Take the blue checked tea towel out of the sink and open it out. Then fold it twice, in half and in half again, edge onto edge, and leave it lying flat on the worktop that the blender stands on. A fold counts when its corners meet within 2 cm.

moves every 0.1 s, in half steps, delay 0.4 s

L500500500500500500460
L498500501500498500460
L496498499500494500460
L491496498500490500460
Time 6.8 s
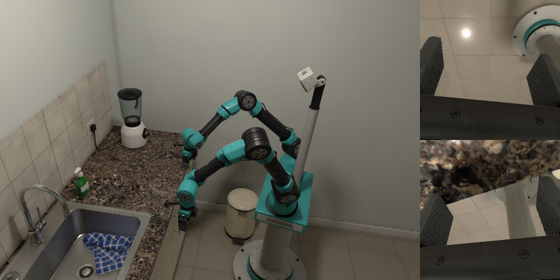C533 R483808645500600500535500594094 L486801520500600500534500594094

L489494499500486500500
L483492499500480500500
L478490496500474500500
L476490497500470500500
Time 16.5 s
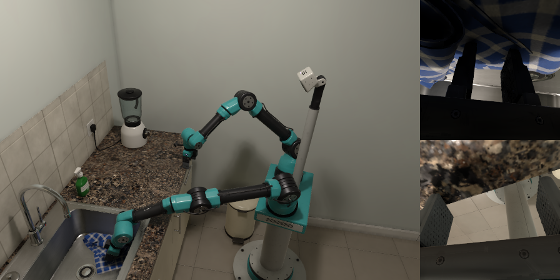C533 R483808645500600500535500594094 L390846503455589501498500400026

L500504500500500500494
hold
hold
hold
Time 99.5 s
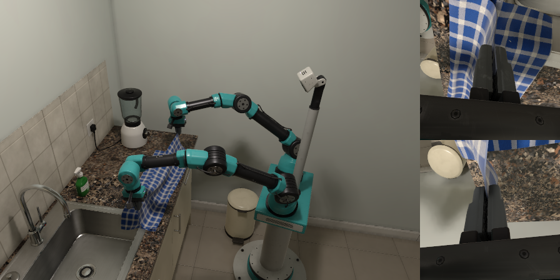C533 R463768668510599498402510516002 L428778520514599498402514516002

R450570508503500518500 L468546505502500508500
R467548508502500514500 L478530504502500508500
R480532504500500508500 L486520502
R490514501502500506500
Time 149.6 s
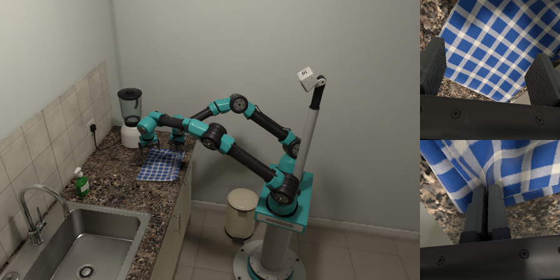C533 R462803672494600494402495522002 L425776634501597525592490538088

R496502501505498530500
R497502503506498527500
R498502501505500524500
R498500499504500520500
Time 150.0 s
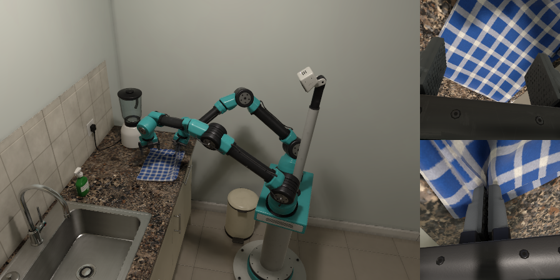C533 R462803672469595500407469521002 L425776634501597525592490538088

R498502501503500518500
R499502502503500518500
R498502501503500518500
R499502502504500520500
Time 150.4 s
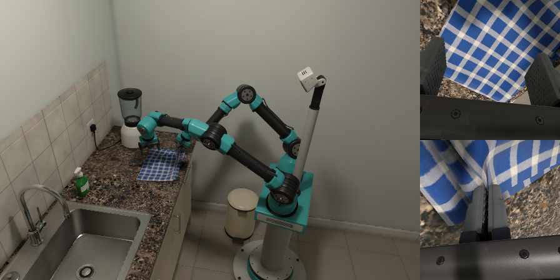C533 R462803672452588504414452519002 L425776634500597525592490538088

R497502503503498518500
R497500503502498514500
R497500503501500510500
hold
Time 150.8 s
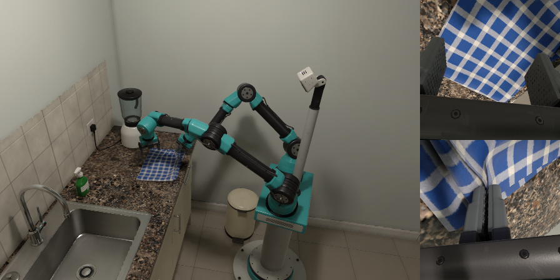C533 R461803672441580507421441517002 L425776634500597525592490538088

hold
R500498500
hold
hold
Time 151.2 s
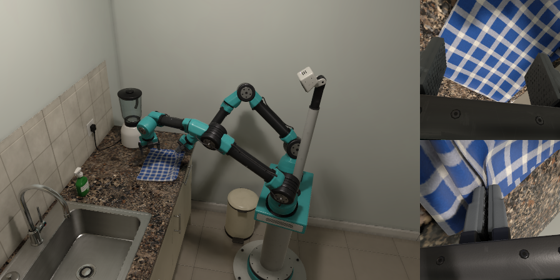C533 R461804673434575507427434516002 L425776634500597525592490538088

hold
hold
R496498499
R494496500501500502500
R494496502
R494498502500500500512
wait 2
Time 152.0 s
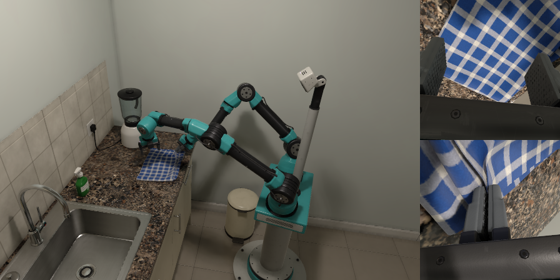C533 R461803673434574507427433516002 L425776634500597525592490538088

hold
hold
hold
hold
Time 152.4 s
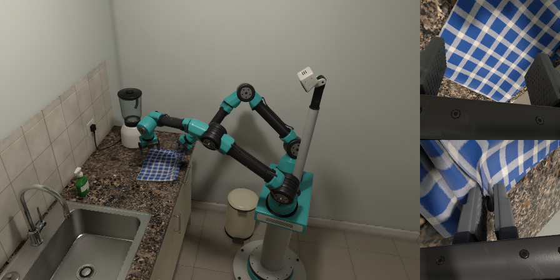C533 R460803673433574507427433516014 L425776634500597525592490538088

hold
R500502500
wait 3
R504494499
R510486499499500498500
R517474501500502494500
R524464503499504490535
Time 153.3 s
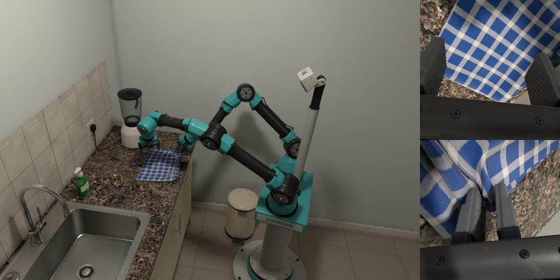C533 R460803673433574507427433516014 L425776634500597525592490538088

R528462504498504486500
R528464509497506484500
R528464509497508482500
R528464511496510480500
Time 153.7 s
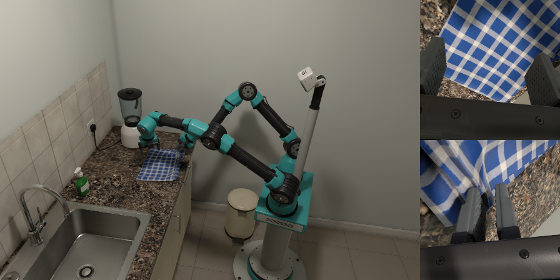C533 R463799673436576508425435516014 L425776634501597525592490538088

R529468512496510480500
R531468514496510478538
R532464518497516476500
R538458522496520472500
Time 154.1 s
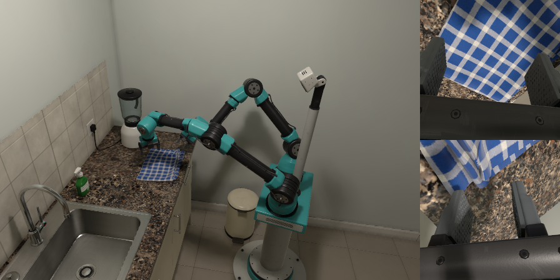C533 R469791675446584508419445522049 L425776634501597525592490538088

R540458524495522470500
R538458522495522470500
R528466519497516476500
R519478513497512484500
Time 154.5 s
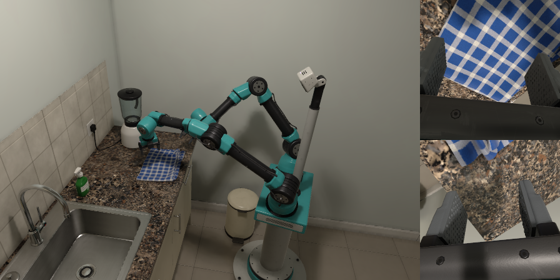C533 R476784678461592510414460532063 L425776634500597525592490538088

R510490507
hold
hold
hold
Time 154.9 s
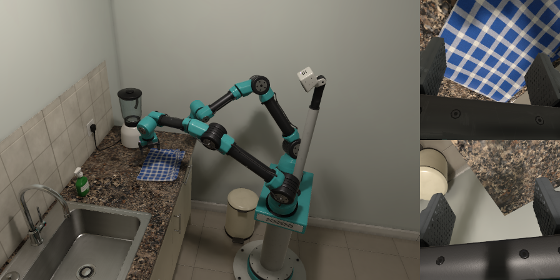C533 R483776682480597510413478544087 L425776634500597525592490538088

R494506500499498498460 L502506506501498498460
R485514500498494494460 L502514514505496496460
R475528499498490492460 L504526522509492495460
R468536499500486492460 L507532529511490495460
R462544499499482490462 L506540536513488494460
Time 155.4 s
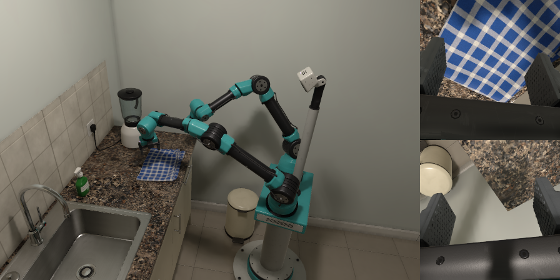C533 R484775682482598510414479546087 L425776634500597525592490538088

R462544499497482488500 L507540538515486494460
R462546499497482488500 L507542538515486494460
R462544499497482488500 L509542537515486494460
R466540497497484490500 L507540531513488494466
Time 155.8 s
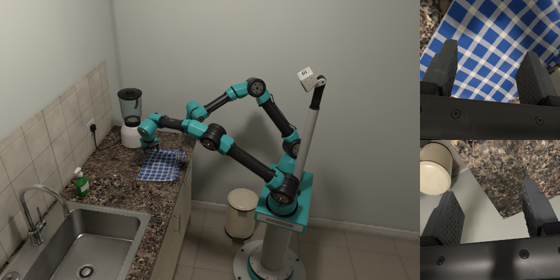C533 R479780682486599508410484540061 L426781638502595531590484542061

R472538498498488492500 L503540526511488495500
R479534498496490493500 L505540524511488495500
R480530497496490493500 L504538520511490495500
R486522496 L501528512508492498500
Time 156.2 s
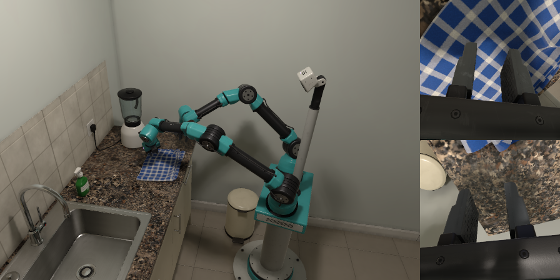C533 R471790682494600504404493527032 L428790647503591541584475549025

R491514496499496498500 L502518506504494499500
R496506499 L501508504502498499500
hold
L500500500
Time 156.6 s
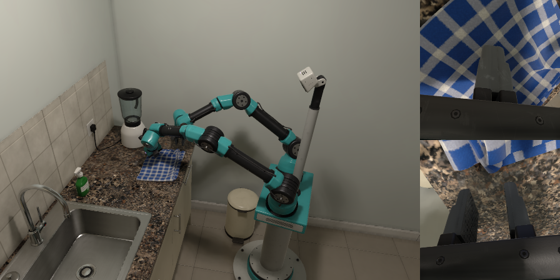C533 R466797681500600501402500518032 L429799652503587549578468553000

hold
hold
L500504500
L500510500
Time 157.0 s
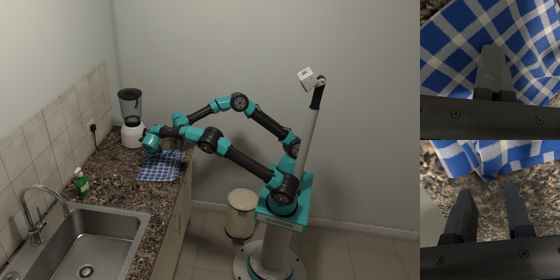C533 R464799681501600500401501517032 L429801653502586550577466554000

L500512500
L500512500
L500512500
L500512500
L500512500
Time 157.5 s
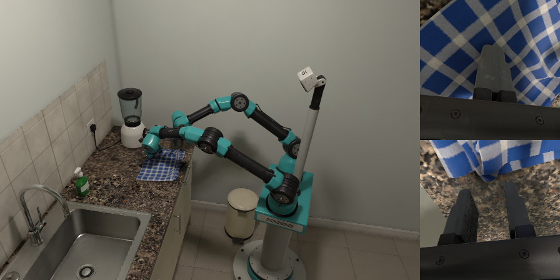C533 R464799681501600500401501517032 L429803653502586550577466554000

L500500500
hold
hold
hold
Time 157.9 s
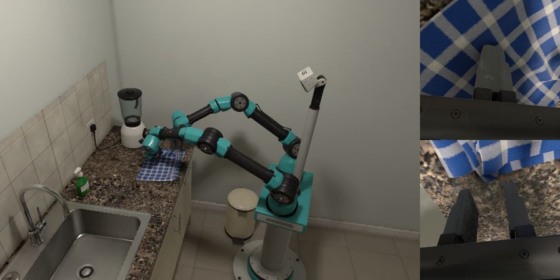C533 R464799681501600500401501517032 L429804653502586551577466554000

hold
hold
R498512499500500500504
R497522497
R499528498
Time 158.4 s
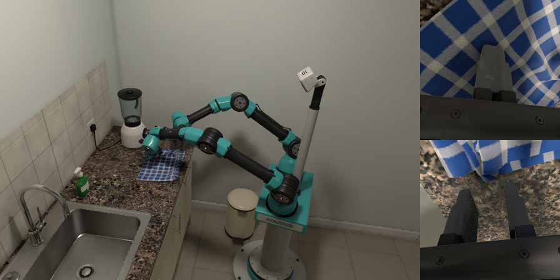C533 R464799681501600500401501517032 L429804653502586550577466554000

R500526500
R500524500498500501500
R500516500
R500508500
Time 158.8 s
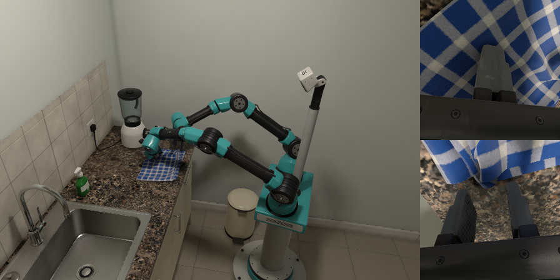C533 R464802681501600500401500517036 L429804653502586550577466554000

R500504500
hold
R500500500501500502497
R500500500501500502497
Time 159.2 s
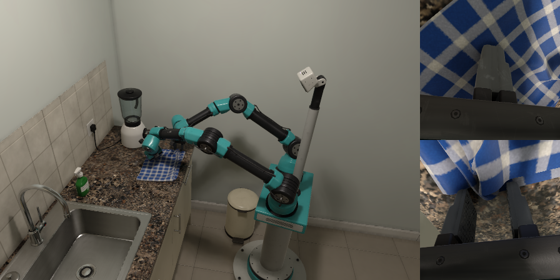C533 R464806681500600500401500517036 L429804653502586550577466554000

R502500499500500500491
R504500499
R506498500500500500493
R506498500
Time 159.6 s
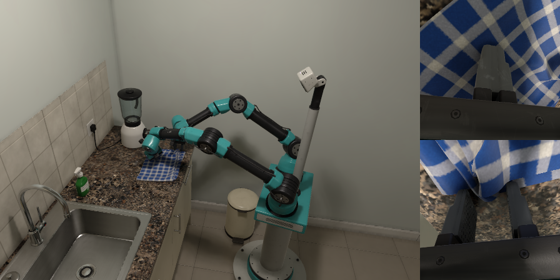C533 R464807681500600500401500517033 L429804653502586550577466554000

R506496498500500500493
R508496498
hold
hold
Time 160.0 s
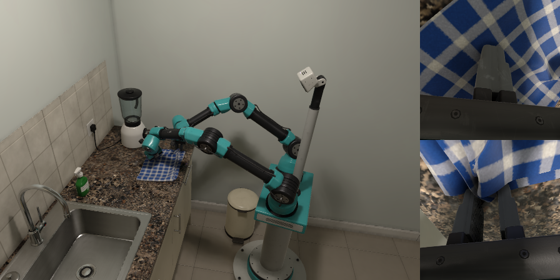C533 R465806681500600500401500517019 L429804653502586550577466554000

R500498500
R500498500500500500494
R500500500500500500494
R500500500500500500495
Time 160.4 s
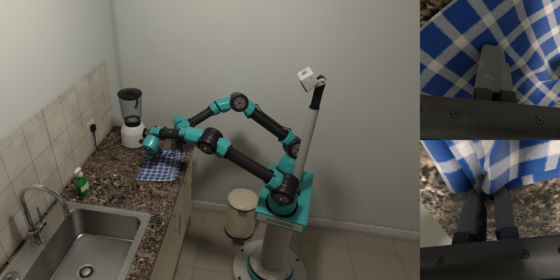C533 R466806680500600500401500517012 L429804653502586550577466554000

hold
hold
hold
hold
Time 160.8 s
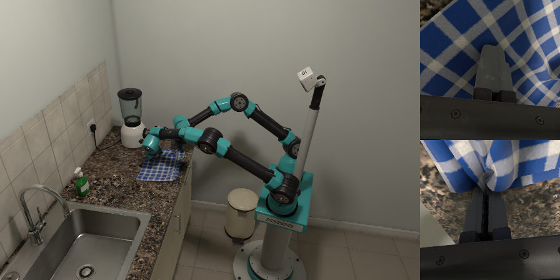C533 R466806680500600500401500517002 L429804653502586550577466554000

hold
R500500500501500504500
R500500500501498512500
R500498500504498520500
R502496499506500527500
R502494499506500534500
R502496499504500534500
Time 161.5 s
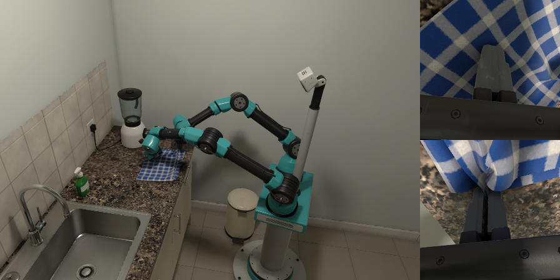C533 R466806680499600500401499517002 L429804653502586550577466554000

R502496499504500534500
R502496499505500532500
R502498499504498528500
R501500498502498522500
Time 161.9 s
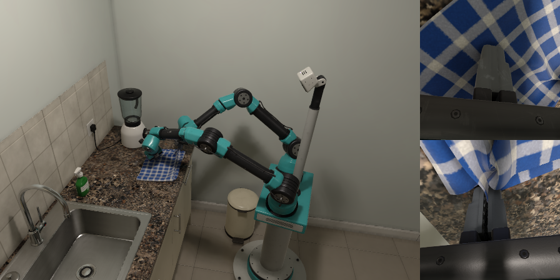C533 R466805680480598504403480516002 L429804653502586550577466554000

R502498499502500520500
R502500499502500520500
R501500498502498520500
R502500499502500520500
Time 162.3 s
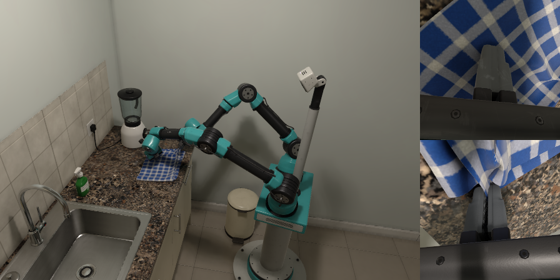C533 R467804680458591508411458514002 L429804653502586550577466554000

R502498501502500520500
R502498501503500518500
R500500500502500514500
R498500501501500510500
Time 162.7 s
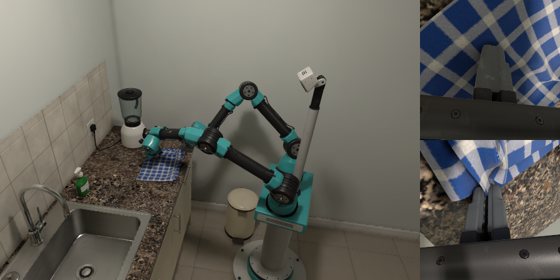C533 R467804680445583510418445513002 L429804653502586550577466554000

hold
hold
hold
hold
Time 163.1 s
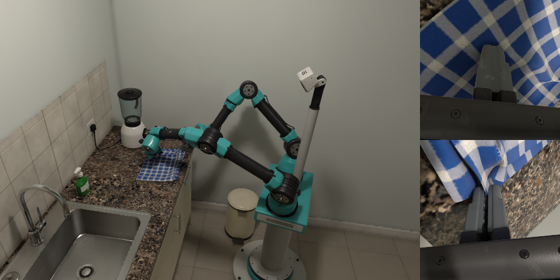C533 R468804680435576511425434512002 L429804653502586550577466554000

hold
R502500499
R506500498
R508500498
R508500498
R508502498
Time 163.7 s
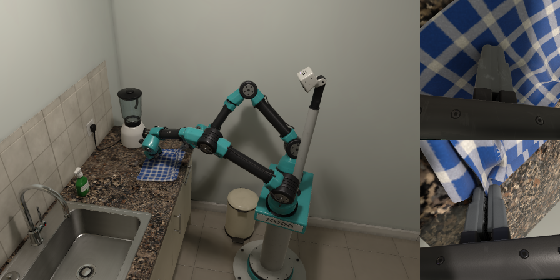C533 R468804680434574511427433512002 L429804653502586550577466554000

hold
R502500499
hold
hold
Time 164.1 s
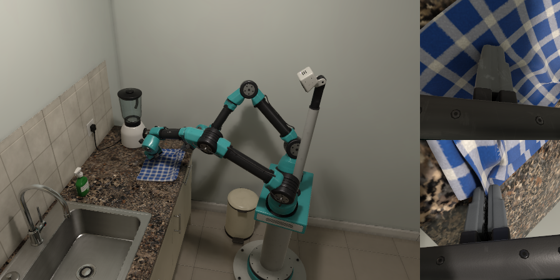C533 R469804679434574511427433512002 L429804653502586550577466554000

hold
R500500500500500500512
hold
R500498500
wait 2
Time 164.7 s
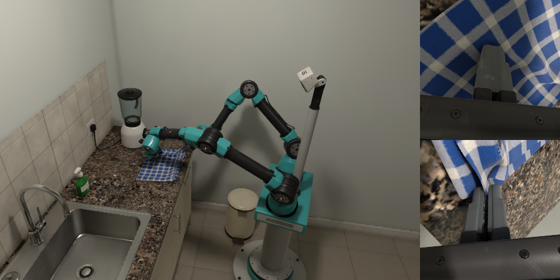C533 R470804679434574511427433512002 L429804653502586550577466554000

R501498502
hold
hold
hold
R500498500
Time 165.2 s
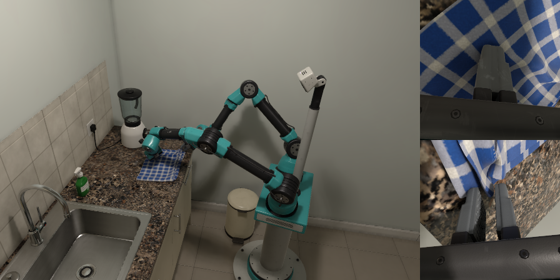C533 R470804679434574511427433512014 L429804653502586550577466554000

hold
hold
hold
R502496499
R506492500499500498500
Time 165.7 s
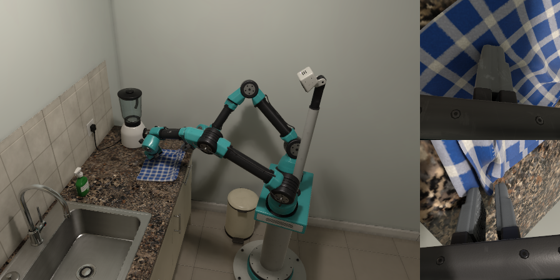C533 R470803679434574511427433512014 L429804653502586550577466554000

R511486501499500496500 L500500500
R515478502498500494500 L500498500502500499500
R517470501497502490500 L500494500
R518464503495504489536 L500488500
R516464504494506485500 L500482500
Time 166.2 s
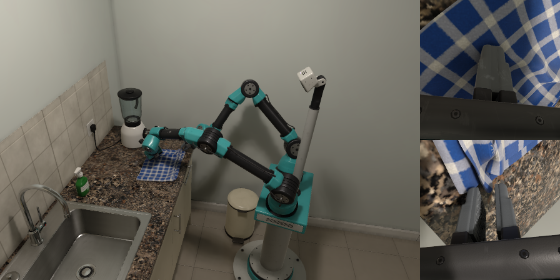C533 R471802679435575511426434512014 L429804653502586550577466554000

R514468504493508483500 L499480498499500502500
R513470502493508483500 L499478496
R514468504495510483540 L498474494498502501540
R514468504496512480540 L495468485494506502540
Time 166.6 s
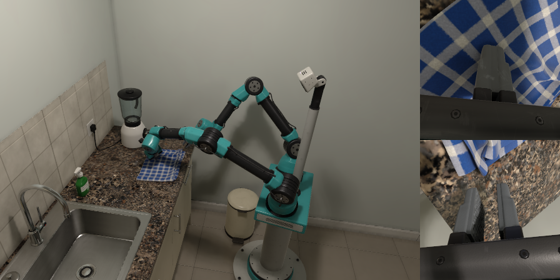C533 R475795680440580510422440516022 L429802653503586551577466554000

R513468502494512481534 L496464478491510505540
R516466504494514479500 L494454466485514506540
R516462506497518474500 L490444453479520508540
R516460506496520472500 L488436445478524511540
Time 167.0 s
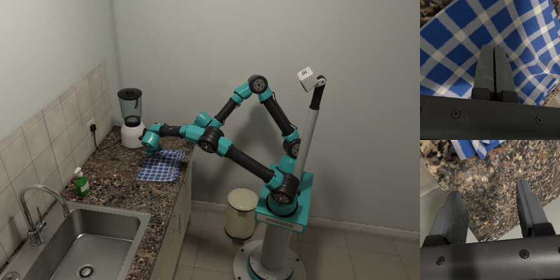C533 R478789681451587509416451524058 L429797652502587550578467554005

R516462506497520474500 L488438445476524509540
R514470506498516480500 L491450455479518508540
R507480504497512484500 L493466469485514506534
R505488503499506490500 L497480482
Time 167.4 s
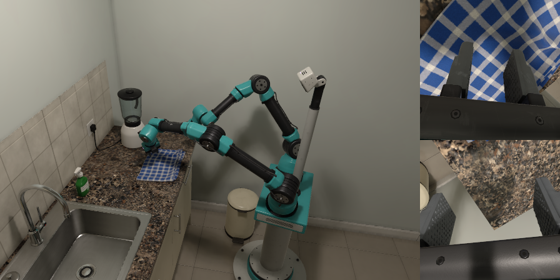C533 R481781682468594509413467536087 L427786643503592539586478547041

hold
L499498498498500501500
hold
R498500501500502500460 L500500500
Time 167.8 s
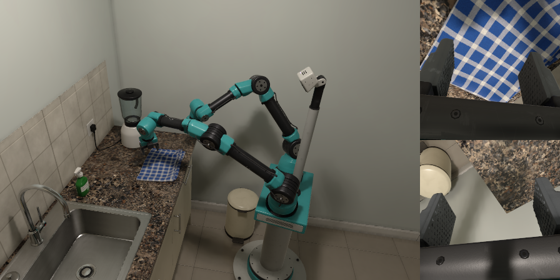C533 R484775682482598509413480545087 L425777634501596526592488538077

R494506500500498500460
R487516500499492498460
R475530501501486496460
R463546502500478494468
